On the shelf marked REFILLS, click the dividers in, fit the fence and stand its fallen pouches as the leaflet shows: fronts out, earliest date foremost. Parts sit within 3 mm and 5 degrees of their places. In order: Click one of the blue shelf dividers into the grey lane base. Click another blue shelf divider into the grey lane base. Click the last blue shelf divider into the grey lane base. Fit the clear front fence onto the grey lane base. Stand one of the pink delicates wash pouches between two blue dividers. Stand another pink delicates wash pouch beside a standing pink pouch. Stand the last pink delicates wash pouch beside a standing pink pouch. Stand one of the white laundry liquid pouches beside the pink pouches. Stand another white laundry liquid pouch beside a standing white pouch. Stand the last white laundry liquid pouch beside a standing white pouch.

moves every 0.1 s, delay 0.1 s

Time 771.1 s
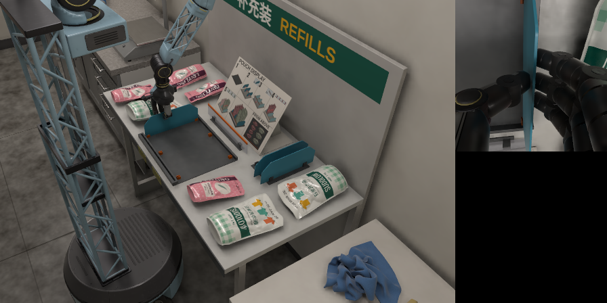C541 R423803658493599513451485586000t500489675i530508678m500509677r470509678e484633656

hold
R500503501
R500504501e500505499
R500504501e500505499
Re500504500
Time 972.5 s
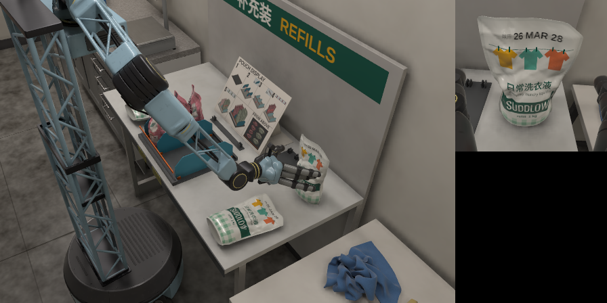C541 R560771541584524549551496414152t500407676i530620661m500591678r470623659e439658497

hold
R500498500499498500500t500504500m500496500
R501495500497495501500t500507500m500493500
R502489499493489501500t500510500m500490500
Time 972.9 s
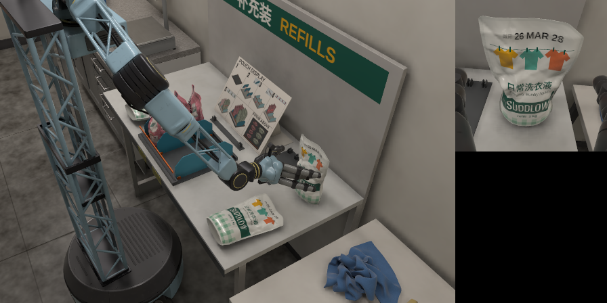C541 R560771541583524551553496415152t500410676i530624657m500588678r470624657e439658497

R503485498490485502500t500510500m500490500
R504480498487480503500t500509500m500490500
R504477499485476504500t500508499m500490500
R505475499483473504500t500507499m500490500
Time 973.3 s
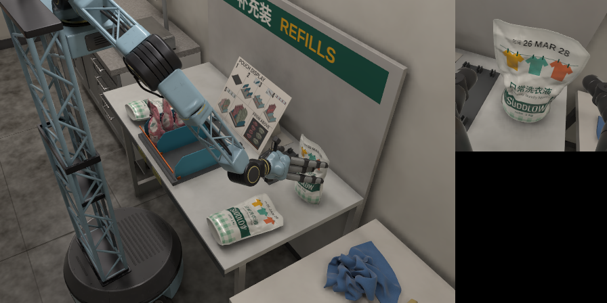C541 R561765541569535563571486430129t500422677i530624657m500574678r470624657e448645501

R506475500481473504500t500506499m500489500
R506476501480474505500t500507500m500489500
R507476502479475505500t500508500m500489500
R508479503479475505500t500508500m500489500
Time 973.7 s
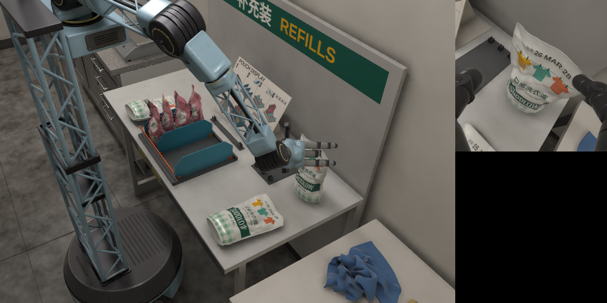C541 R562756541542556572591478465108t500429676i530624657m500561678r470624657e464628514

R511482505478475504500t500509500m500489500
R512486507477476504500t500509500m500489500
R513488510476477503500t500509500m500489500
R514490512475478502500t500509500m500489500
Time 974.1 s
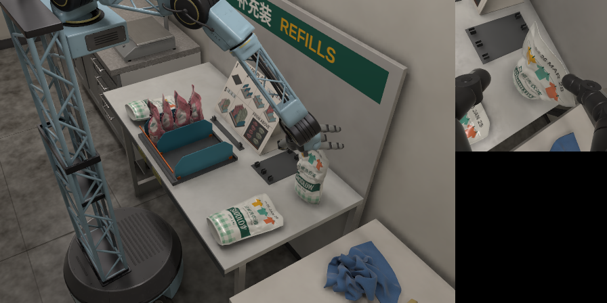C541 R566750543516577561597478503085t500439676i530624657m500547678r470624657e477617532

R515493514475479501500t500509500m500488500
R518495516474480500500t500509500m500495500
R518497517473480499500t500510500m500495500
R518499518472481498500t500511500
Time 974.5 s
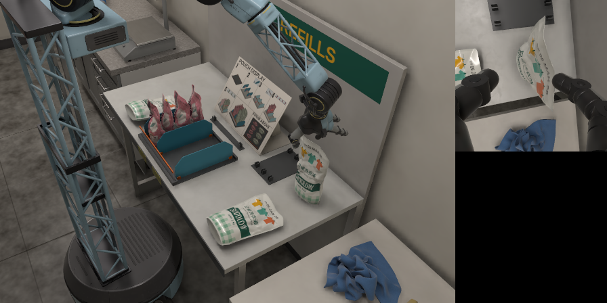C541 R572748547501594534592486537064t500449676i530624657m500537678r470624657e487609554

R516503517473482497500t500511500
R516516516480487497500t500503500m500498500
R515531513487492498500t500505499i500498502m500490498r500498502e511527538
R509545506t500502500i500501500m500499500r500501500e508540520
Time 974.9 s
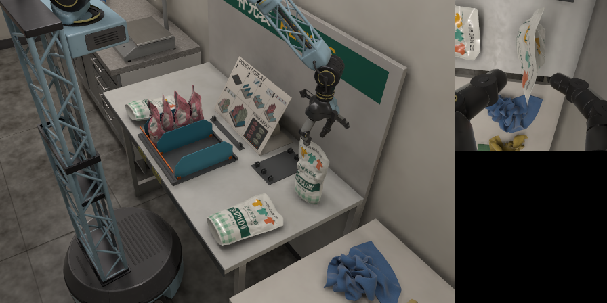C541 R578751553499600504582498558052t500458676i530624657m500533678r470624657e493607577

R504549502t500505500m500502500
R499545500499500499500t500504500
R500536500
R500524500t500502500
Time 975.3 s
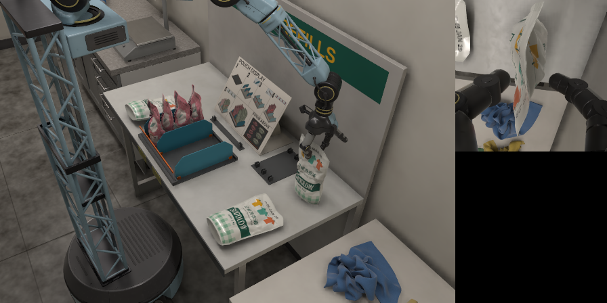C541 R580769554499600501580500560047t500463676i530624658m500533678r470624658e496624581

R500516499
R500507499
hold
hold
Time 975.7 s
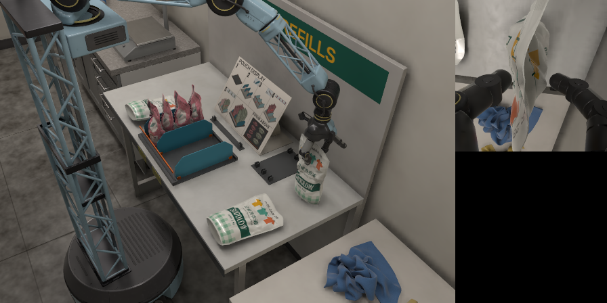C541 R580775554500600500580500560046t500464676i530624658m500533678r470624658e496631581

Rt500502500i500501499m500499500
Rt500505500m500495500
Rt500505500
Rt500505500m500495500
Rt500505500m500495500
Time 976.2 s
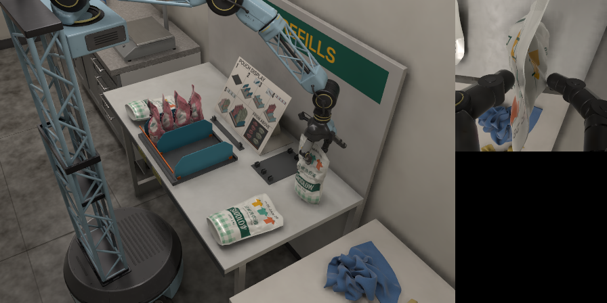C541 R580775554500600500580500560038t500468676i530623659m500529678r470624658e496631581

Rt500505500m500495500
Rt500505500m500495500
Rt500505500m500495500
Rt500505500m500495500
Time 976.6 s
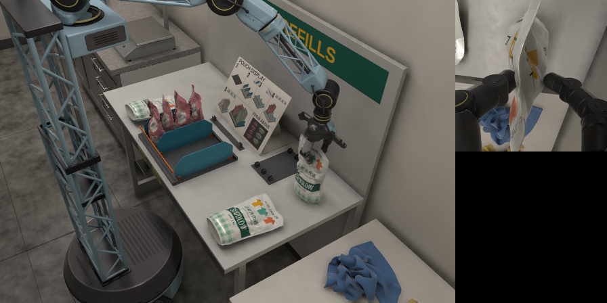C541 R580775554500600500580500560029t500473676i530623659m500525678r470624658e496630581

Rt500506500m500494500
Rt500506499m500493499
Rt500506499m500493499
R499499501t500506499m500492499
Rt500506500
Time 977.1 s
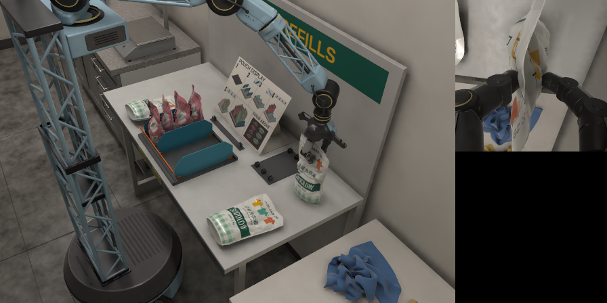C541 R580775554500600500580500560022t500477676i530623659m500522679r470624658e496631581

Rt500504498m500492497
Rt500511496i500499501m500483493r500498502
Rt500516493i500495504m500474489r500494505
Rt500517493i500491507m500474488r500490508
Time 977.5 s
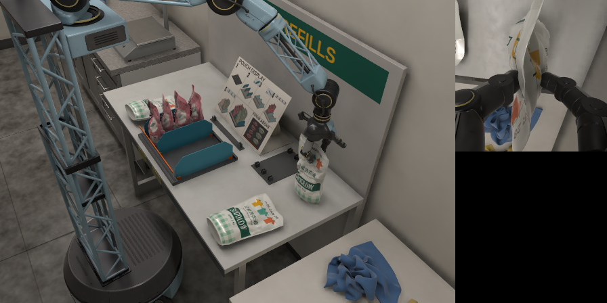C541 R580775554500600500580500560016t500480676i530623659m500519679r470623658e496630581

Ri500492506m500477490
Ri500492506r500492506
R500496500t500513495i500492505r500492505
Ri500492505r500492505
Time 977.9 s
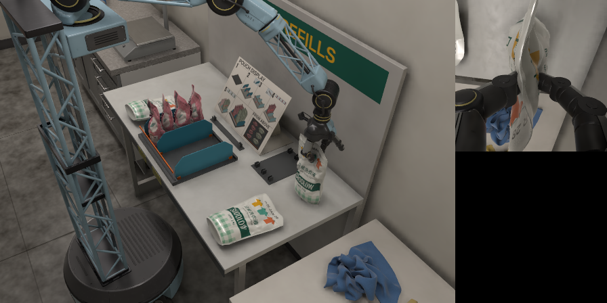C541 R580775554500600500580500560004t500484674i530613666m500512677r470613666e496630581

Ri500492505m500480490r500492505
Rt500513495i500492504r500492504
Ri500494503m500479490r500494503
Ri500496502r500495502
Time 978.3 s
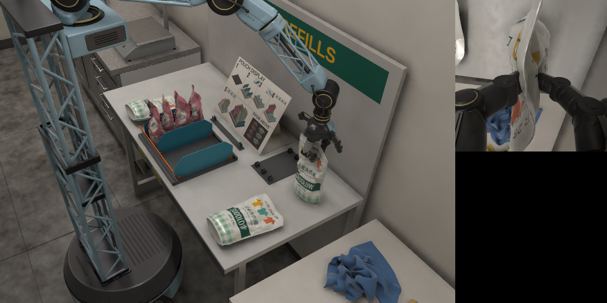C541 R580775554500600500580500560003t500485674i530603673m500512677r470603673e496630581

Ri500495502r500495502
Rt500513495r500495502
hold
R499498500
Rt500513494m500479490
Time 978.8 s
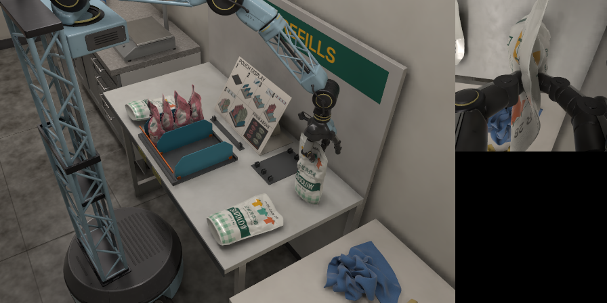C541 R580775554500600500580500560002t500486675i530595676m500511677r470595676e496630581

Ri500499500
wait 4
R499495501
R499491501
R500486501
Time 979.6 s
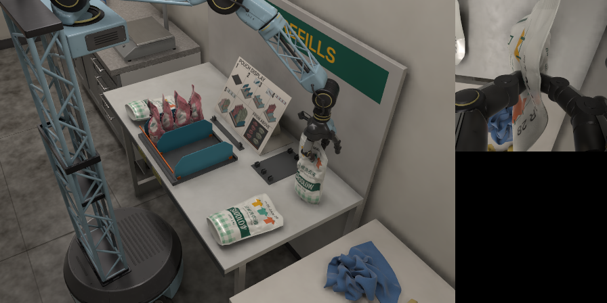C541 R580774554500600501580500560001t500486675i530594676m500510677r470595676e496629581

R500482500
R500477499t500514494
R498470499
R494460501
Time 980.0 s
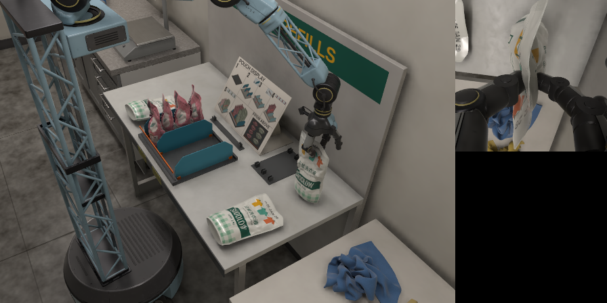C541 R580768554500600501580499560002t500486675i530594676m500511677r470595676e496624581

R489452505499501501500m500479490
R482448509499501502500
R476448512499501503500
R468448514499501503500t500516493m500479490e486442519
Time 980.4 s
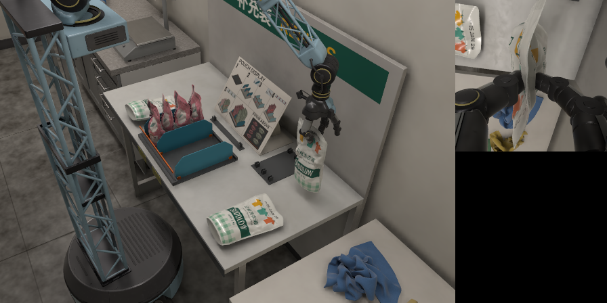C541 R575750556500600500581500559002t500485676i530594676m500510677r470595676e494606584

R461450515499501503500e483441521
R454458518499501503500
R450469521499501503500
R448484521499501503500
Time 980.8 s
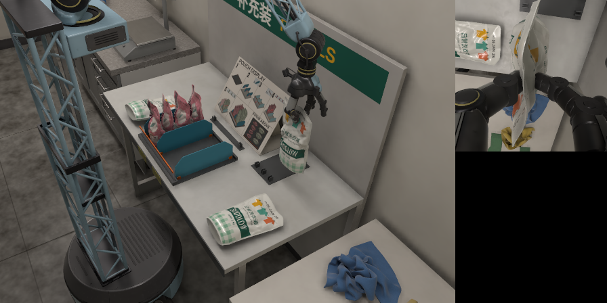C541 R559733563498600498582503558002t500485676i530594676m500510677r470595676e487582591

R448494521499501503500
R448499522499502503500
R448498523
R448496523499501502500
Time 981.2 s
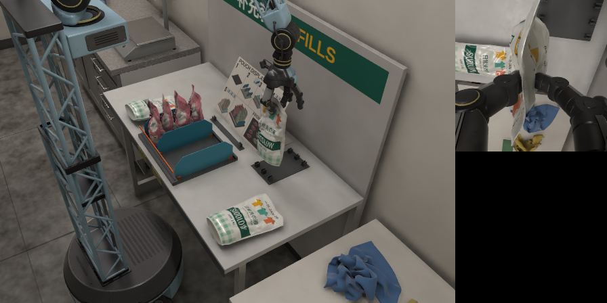C541 R539732572495600497583505556002t500485676i530594676m500510677r470595676e481568598

R446495523499501503500
R447496523499501503500m500478489
R448497522499501503500
R448497522499501502500
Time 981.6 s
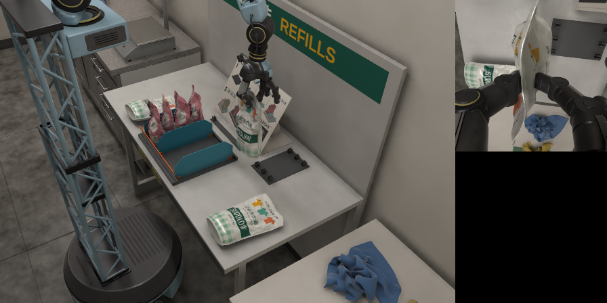C541 R518731581493600496583508555002t500485676i530594676m500510677r470595676e475559604

R449497521499501502500e488487521
R449497521499501502500e489488521
R448497522499501503500e489489518
R447497521499501503500e489490515
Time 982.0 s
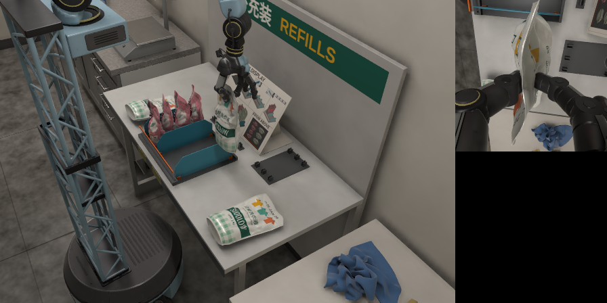C541 R497731590491599495584510553001t500486676i530594676m500510677r470595676e470553611

R447498521499501502500e489492515
R446498521499501502500e490493515
R447498522499501502500e490494515
R453497519499501502500e491495514
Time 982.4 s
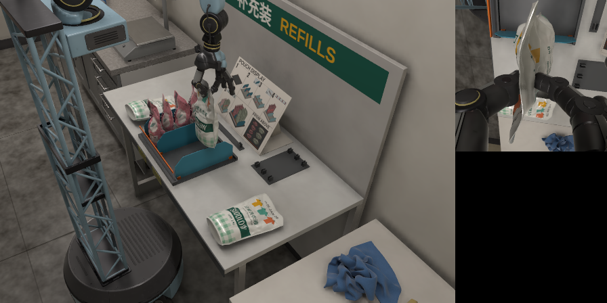C541 R476732599489599494585513552001t500486676i530594676m500510677r470595676e467549616

R459497517499501502500e492497514
R466496514499501502500e493497510
R472496512e494498507
R479496509e495499504
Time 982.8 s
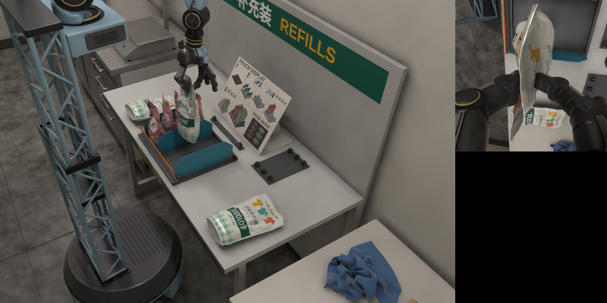C541 R460732606487599492585515551002t500486676i530594676m500510677r470595676e464548621

R484498506e498501502
R488505501e506508496
R488515495e516518489
R488526492e526530483
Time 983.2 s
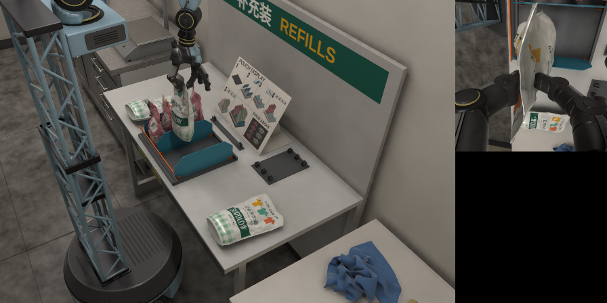C541 R454734608487599492585515551002t500486676i530594676m500510677r470595676e465548622

R487533492e532540480
R487537492e534545479
R487538493e531548480
R487538493e528550480
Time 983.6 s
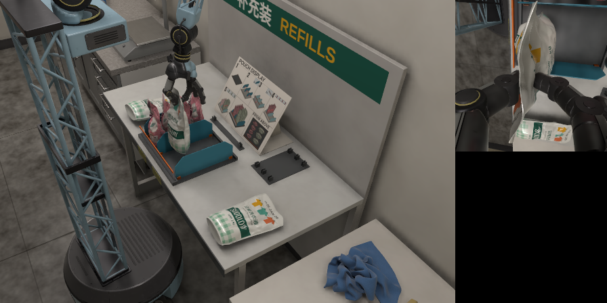C541 R448748605486599492585516551001t500486676i530594676m500510677r470595676e477564615

R486537492e525549480
R489529494e518540484
R493521496e512529490
R496514498e507521493
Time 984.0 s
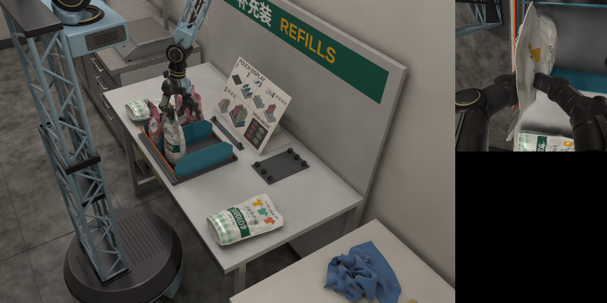C541 R444763602486599492585516551001t500486676i530594676m500510677r470595676e488583607

R495512498e506516494
R496510498e504513495
R497508498t500515493e503510496
R499504499e501505498
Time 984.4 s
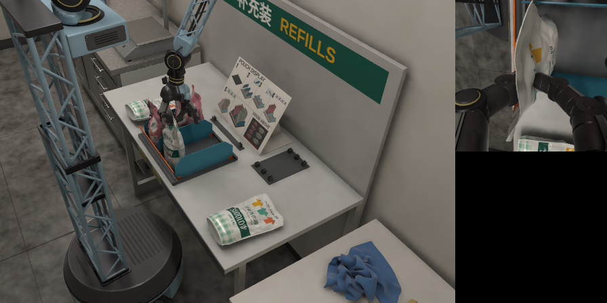C541 R442769601486599492585516551001t500486676i530594676m500510677r470595676e491592605

Re500501499
R500499500
hold
hold
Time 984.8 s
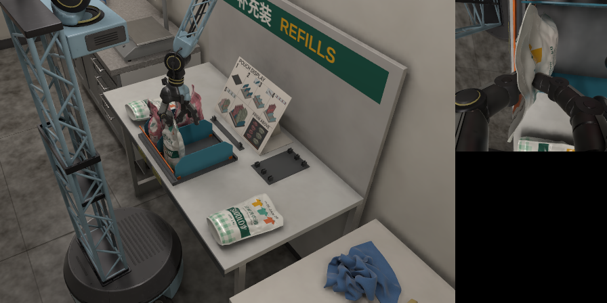C541 R442770601486599493585516551001t500486676i530594676m500510677r470595676e492593604

hold
hold
hold
hold
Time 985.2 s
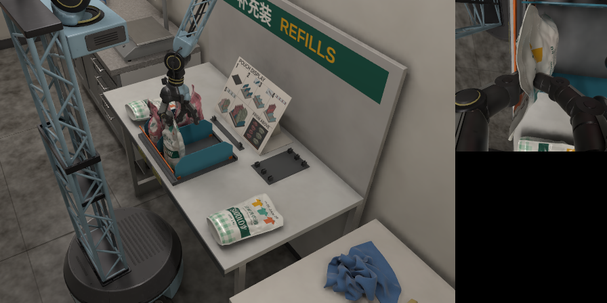C541 R442770601486599493585516551001t500487675i530594676m500511678r470595676e491592604

hold
hold
R500501500
hold
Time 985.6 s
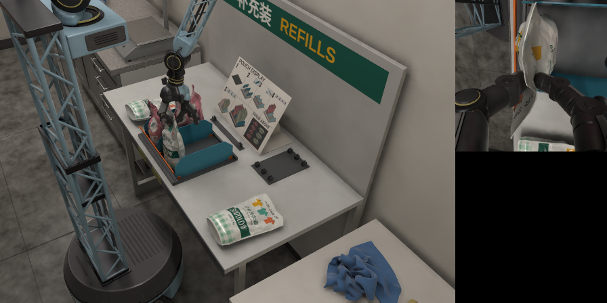C541 R442770601486599493585516551001t500488675i530594676m500512678r470595676e491592604

hold
hold
hold
hold
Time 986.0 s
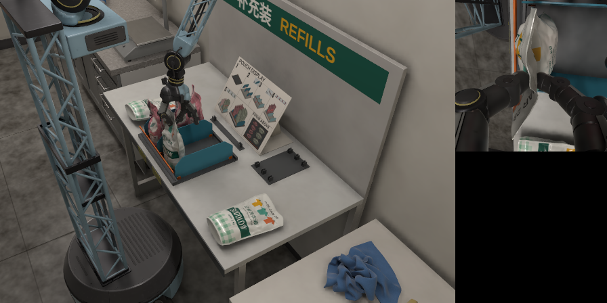C541 R442769601486599493585516551001t500488675i530594676m500512678r470595676e491592604

hold
hold
hold
hold
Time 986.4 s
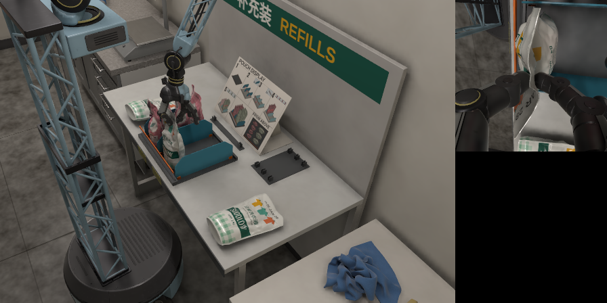C541 R442769601486599493585515551000t500488674i530594676m500512678r470595676e491592604

hold
hold
hold
hold
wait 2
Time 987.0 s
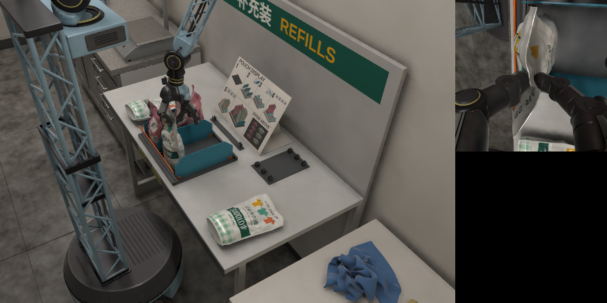C541 R442769601486599493585515551001t500488674i530594676m500512678r470595676e491592604

hold
hold
hold
Rm500474487
